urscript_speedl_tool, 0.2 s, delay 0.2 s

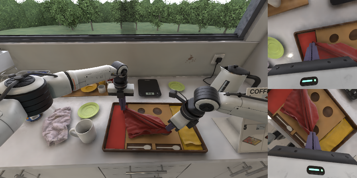R 172 469 278, -16 96 21, 79 0 61, 2. L -65 482 418, 0 100 2, 100 0 -4, 2. Base. Head -3 39. Camera 533, 0 63 78, 100 0 0

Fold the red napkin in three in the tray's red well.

speedl(in_tool([-0.027, -0.005, -0.004, 0.00, 0.00, 0.00]), a=5) # right
rq_move(255) # right
speedl(in_tool([0.000, 0.000, 0.000, 0.00, 0.00, 0.00]), a=5) # left
rq_move(255) # left
set_base([0.000, 0.000, 0.00])
set_head([0.00, 0.00])
